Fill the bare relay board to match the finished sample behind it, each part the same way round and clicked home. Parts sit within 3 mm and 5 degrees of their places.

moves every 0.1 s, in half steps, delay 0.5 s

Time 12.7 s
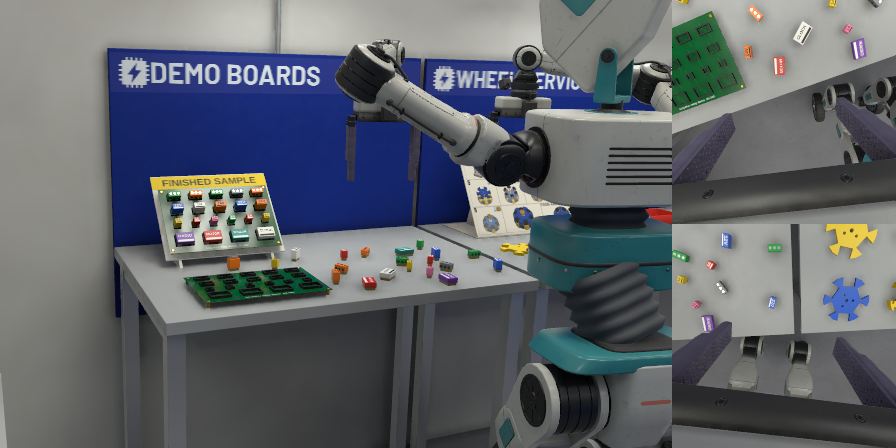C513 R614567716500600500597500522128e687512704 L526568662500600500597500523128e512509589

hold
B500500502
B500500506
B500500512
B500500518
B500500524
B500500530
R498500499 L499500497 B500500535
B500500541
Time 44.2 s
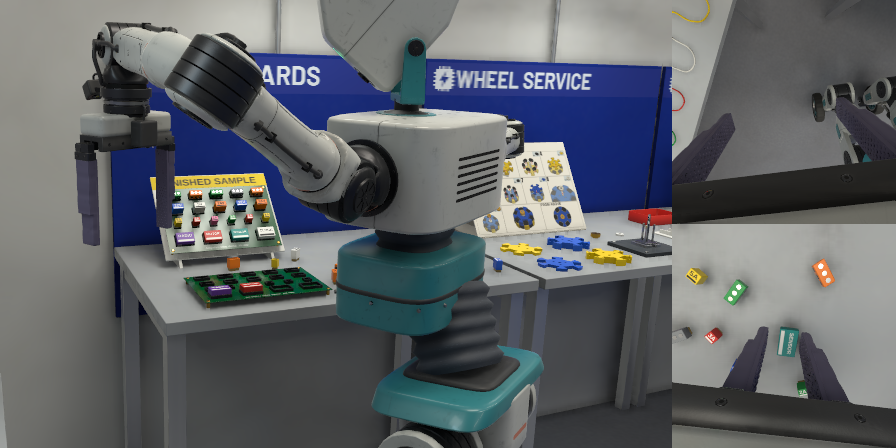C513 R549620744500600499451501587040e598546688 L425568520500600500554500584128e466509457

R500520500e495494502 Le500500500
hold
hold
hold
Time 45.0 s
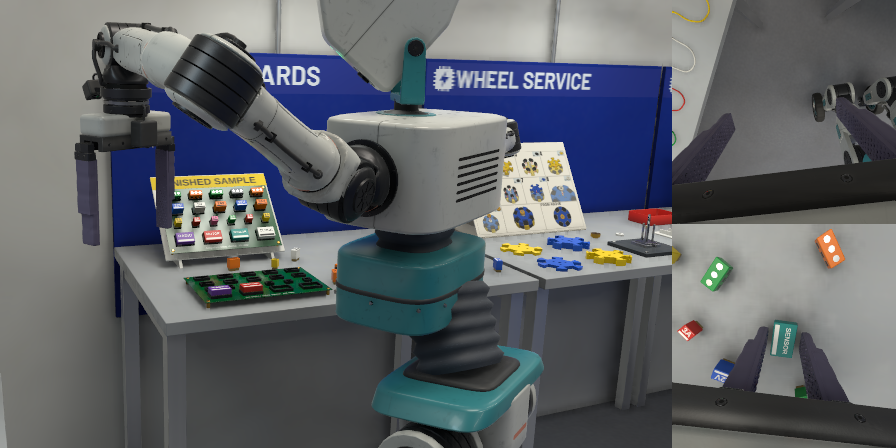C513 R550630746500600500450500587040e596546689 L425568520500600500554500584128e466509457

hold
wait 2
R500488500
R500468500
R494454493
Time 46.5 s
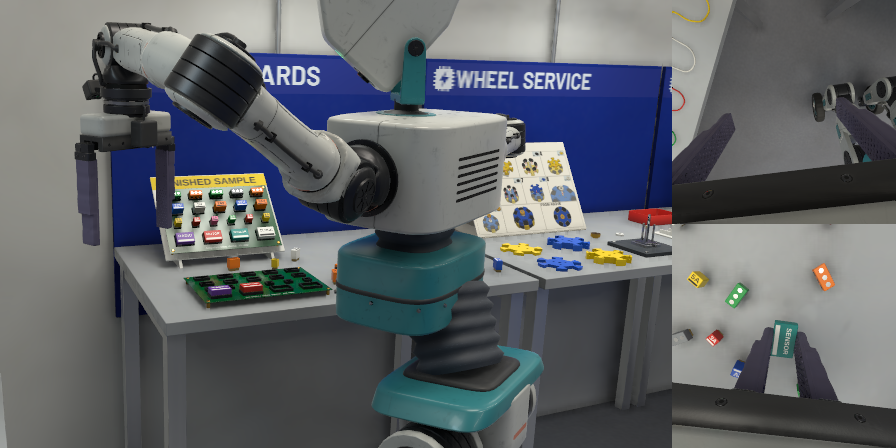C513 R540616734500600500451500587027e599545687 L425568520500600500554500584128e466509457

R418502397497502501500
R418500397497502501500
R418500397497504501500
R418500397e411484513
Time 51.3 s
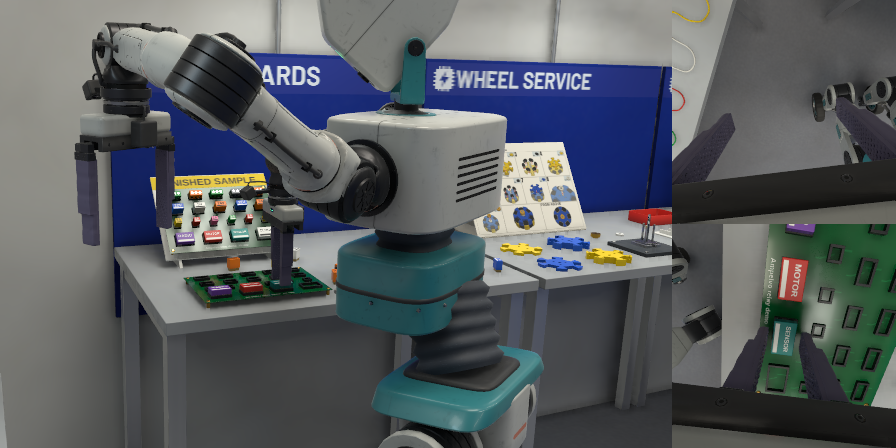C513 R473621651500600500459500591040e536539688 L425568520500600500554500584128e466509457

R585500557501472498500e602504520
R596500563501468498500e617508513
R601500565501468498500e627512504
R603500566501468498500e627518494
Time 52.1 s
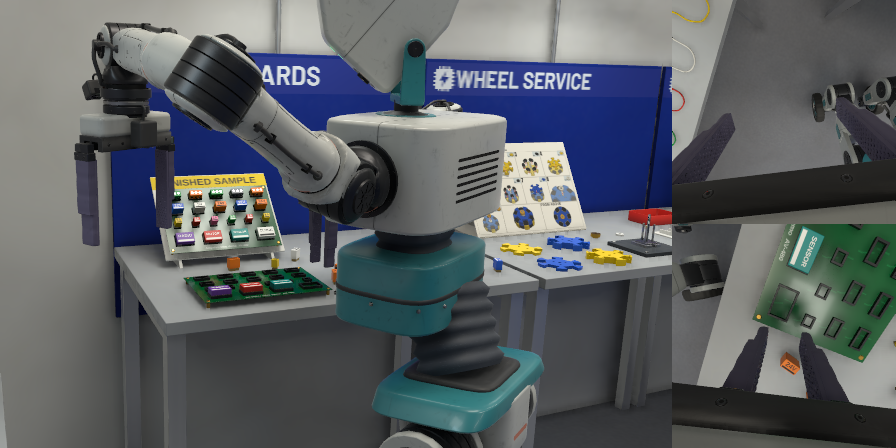C513 R501618669500600500433500574040e571539694 L425568520500600500554500584128e466510457

R570508546501476498500
R549514534501482498500
R530520522501490498500
R517530511
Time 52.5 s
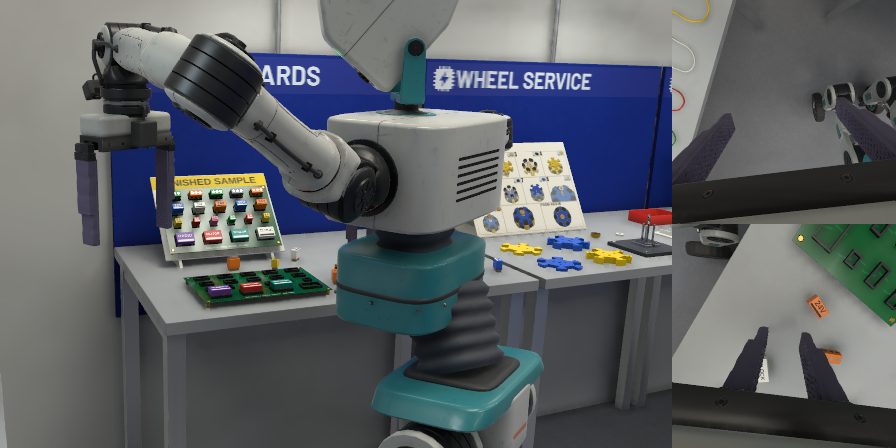C513 R522618682499600500416500555040e598545688 L425568520500600500554500584128e466509457

R507542503500498500500
R502542501
R500534500
R500520500
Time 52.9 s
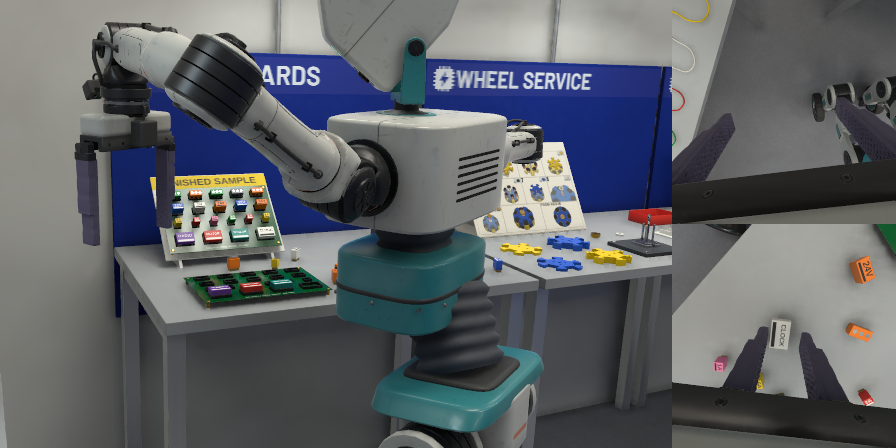C513 R534621690500600500410500543040e608548682 L425568520500600500554500584128e466509457

hold
R498500499
hold
hold
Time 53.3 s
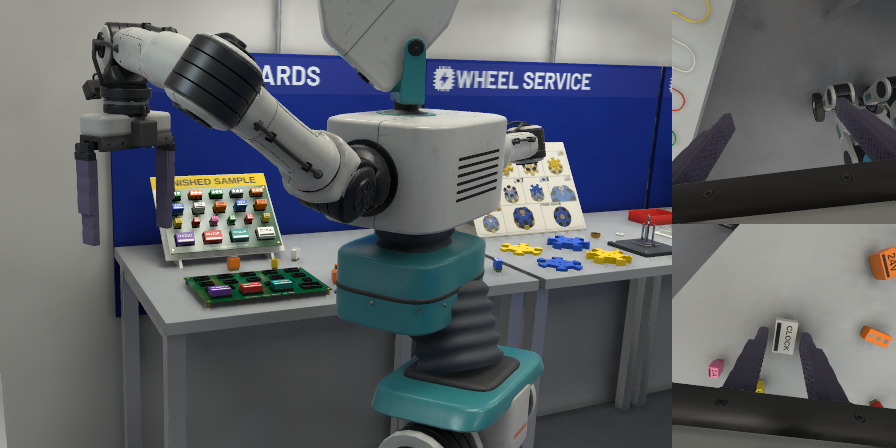C513 R535629691500600500409500542040e608548682 L425568520500600500554500584128e466509457

hold
R500500500500500500460
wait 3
R500498500
R500480500
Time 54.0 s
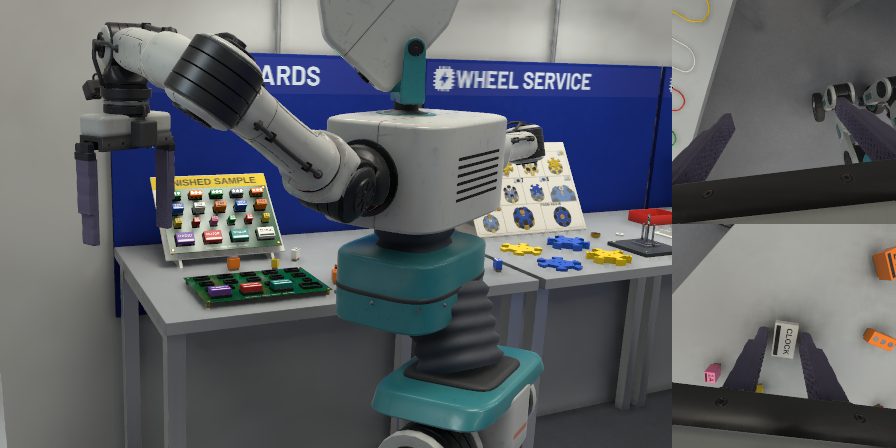C513 R535630690500600500409500542040e608548682 L425568520500600500554500584128e466509457

R498458499
R490450494500504500500
R478454485501510498500
R460462471501518498500
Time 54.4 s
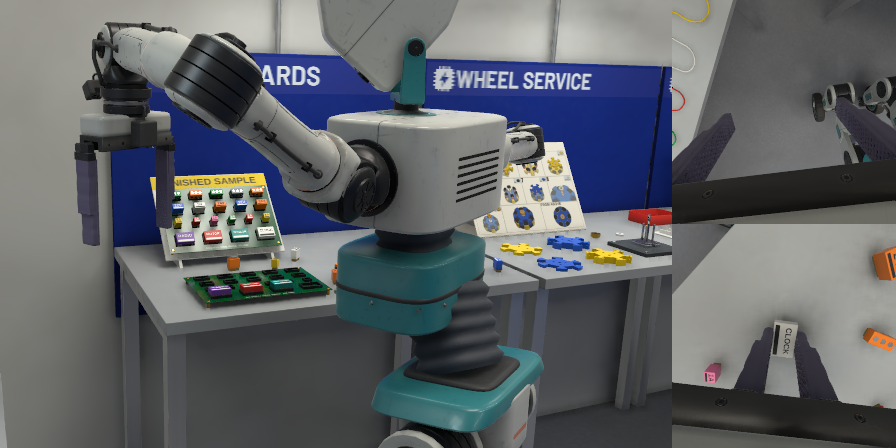C513 R535630690500600500409500542027e608548682 L425568520500600500554500584128e466509457

R443470459500524500500
R428480448500532500500
R415490441500536500500e406470537
R411496437499538502500e393466531
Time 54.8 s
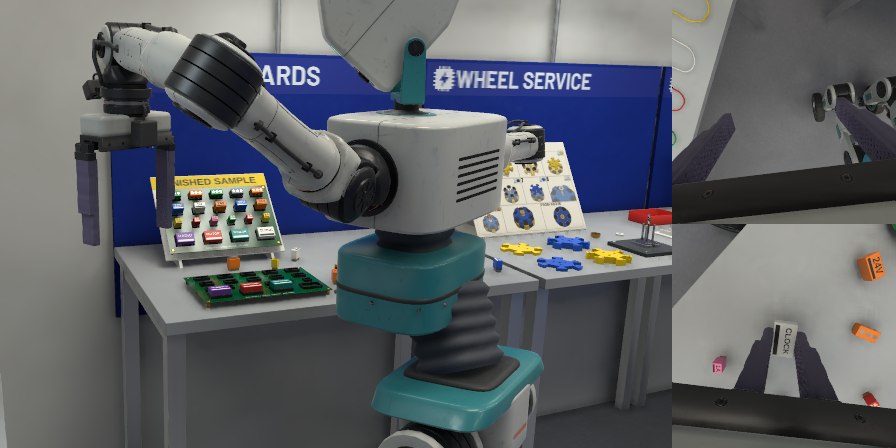C513 R531619688500600500412500547027e607547683 L425568520500600500554500584128e466509457

R409498437499540502500
R411500435497540501500
R416502440499540502500
R431510452499534502500
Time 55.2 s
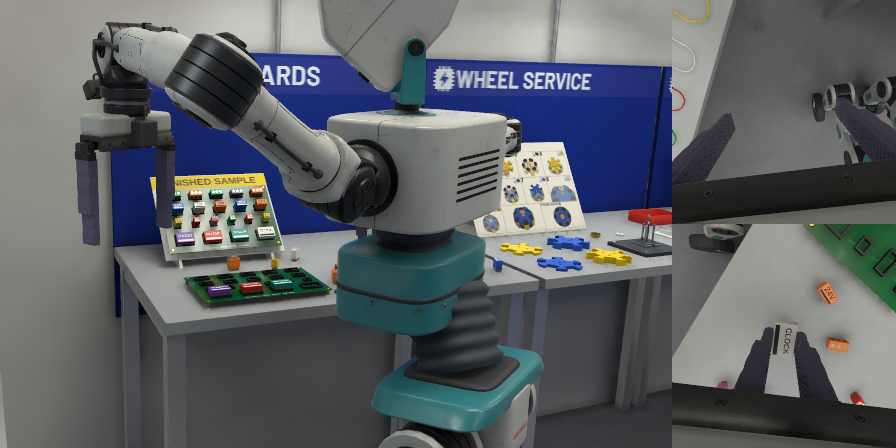C513 R517615678501600501423500564027e591543691 L425568520500600500554500584128e466509457

R446520462499524502500
R464536475499516502500e453504495
R478546485499510502500
R490530494
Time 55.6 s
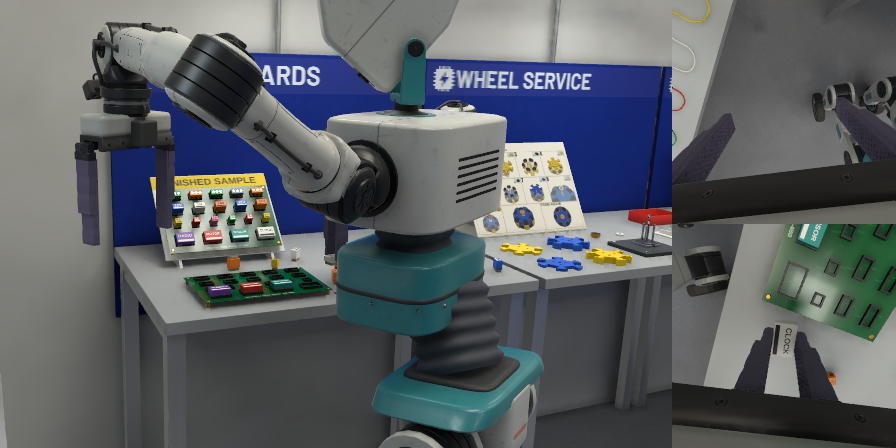C513 R498615665501600500446500584027e566538694 L425568520500600500554500584128e466509457

hold
hold
hold
R500508500
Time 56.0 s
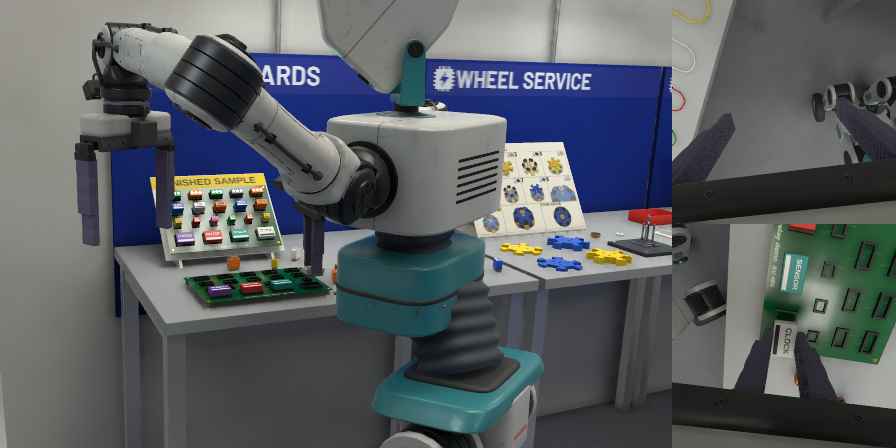C513 R489622658501600500458500591027e553539693 L425568520500600500554500584128e466510457

R502514501
R503512499
R505508498
R502510501
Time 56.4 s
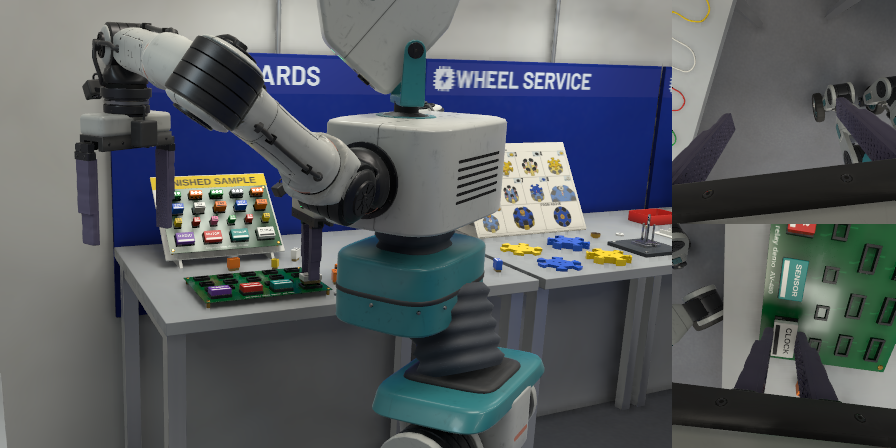C513 R489624658500600500458500591027e553539693 L425568520500600500554500584128e466510457

R502514505
R503516503
R506524500
R506528500
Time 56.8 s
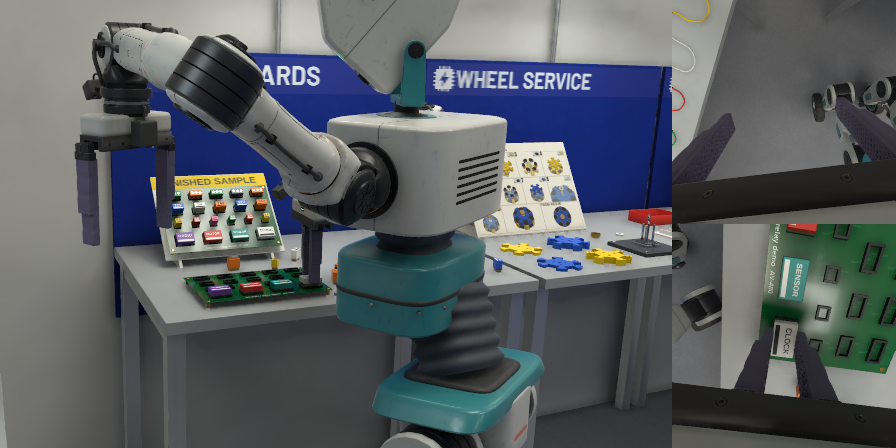C513 R489625658500600500458500591027e553540693 L425568520500600500554500584128e466510457

R508530501
R506522500
R504512500
R500502500
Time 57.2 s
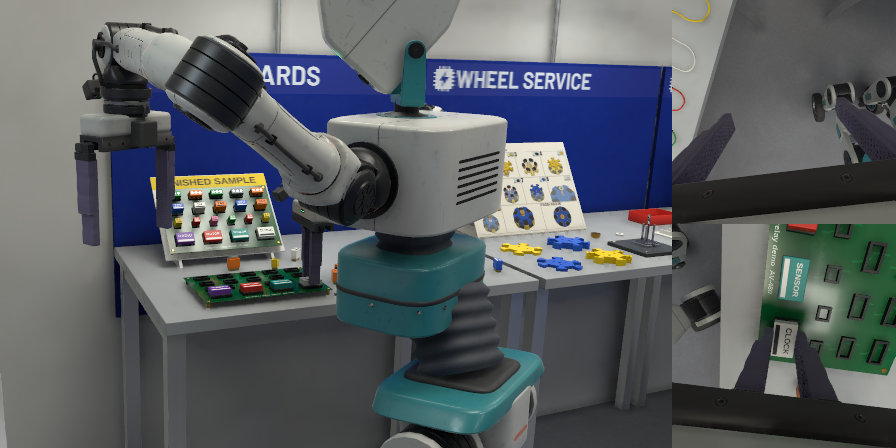C513 R489626658499600500458499591027e553541693 L426568519500600500554500584128e466510457

R500496500
R498494499
hold
hold
R498494499500502500510
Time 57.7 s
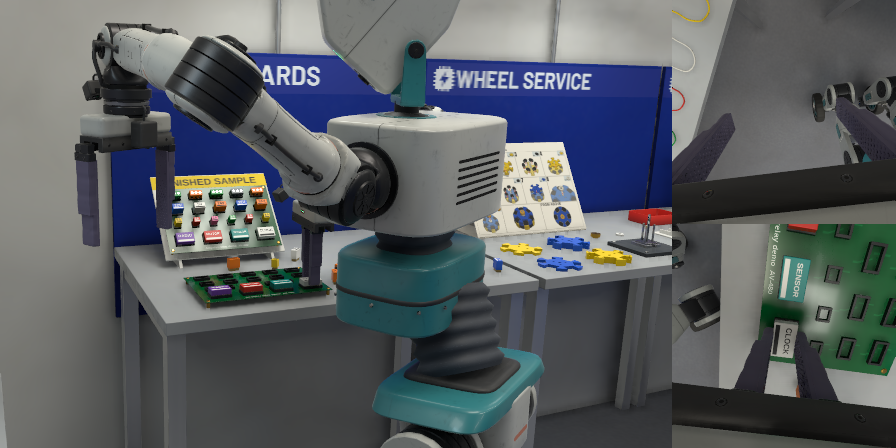C513 R489626658500600500458500591027e553541693 L425568519500600500554500584128e466510457

R498494499500502500509
hold
R502496501498500499500
R502490501
R502470501
